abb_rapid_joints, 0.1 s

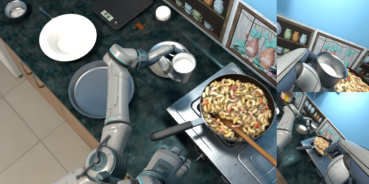R joints 162 -2 56 56 4 -89 36, 453 130 433, 0 0 -100, 78 63 0, 93, tips 15 -10 122, 21 103 119, 4 105 123, -13 105 119, -28 101 98. L joints 110 -2 -81 75 -70 95 131, 675 473 230, 58 -66 -48, -77 -63 -7, 56, tips 15 -7 123, 21 -79 123, 4 -78 123, -13 -78 119, -28 -73 108. Torso joints 678. Camera 354 -79 1286, 13 44 -89, 94 -34 -3
T_ROB_R: MoveAbsJ [161.5,-1.9,56.4,56.3,4.1,-88.7,36.2], vmax, fine, tool0;
T_ROB_R: g_MoveTo 93.1;
T_ROB_R: Set_thumb [14.8,-9.7,122.0];
T_ROB_R: Set_index [21.3,103.4,119.1];
T_ROB_R: Set_middle [3.9,104.9,122.9];
T_ROB_R: Set_ring [-12.6,105.4,119.5];
T_ROB_R: Set_little [-28.4,101.5,98.4];
T_ROB_L: MoveAbsJ [110.2,-1.7,-80.7,74.9,-70.3,95.3,130.6], vmax, fine, tool0;
T_ROB_L: g_MoveTo 56.4;
T_ROB_L: Set_thumb [14.8,-7.4,123.4];
T_ROB_L: Set_index [20.8,-79.2,122.9];
T_ROB_L: Set_middle [3.7,-78.4,123.2];
T_ROB_L: Set_ring [-12.7,-77.6,119.4];
T_ROB_L: Set_little [-27.9,-72.7,107.9];
Set_torso [677.7];

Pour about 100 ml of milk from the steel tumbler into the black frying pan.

T_ROB_R: MoveAbsJ [161.6,-1.9,56.4,56.3,4.2,-88.7,36.2], vmax, fine, tool0;
T_ROB_L: MoveAbsJ [109.4,-3.3,-81.4,67.1,-66.5,84.0,136.0], vmax, fine, tool0;
T_ROB_L: g_MoveTo 41.6;
T_ROB_L: Set_thumb [15.7,-35.4,117.3];
T_ROB_L: Set_index [20.4,-62.8,120.9];
T_ROB_L: Set_middle [4.2,-65.9,120.6];
T_ROB_L: Set_ring [-12.3,-73.1,118.7];
T_ROB_L: Set_little [-27.8,-72.7,108.2];
